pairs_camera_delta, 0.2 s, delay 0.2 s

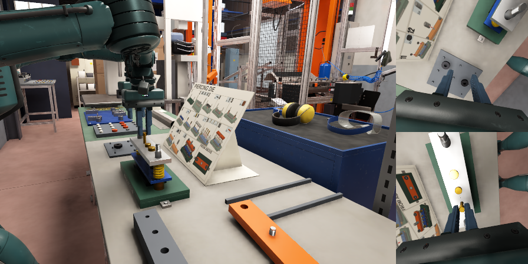R -158 -3 745, -2 97 26, -90 9 -43, 13. L -228 -65 939, -1 97 26, -75 16 -64, 40. Base. Camera 337, 1 -97 -25

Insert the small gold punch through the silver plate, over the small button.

R: position x=+0 y=+10 z=+3 grip=-13 | L: position x=+0 y=+0 z=+0 | base forward=+0 left=+0 turn_left=+0.0
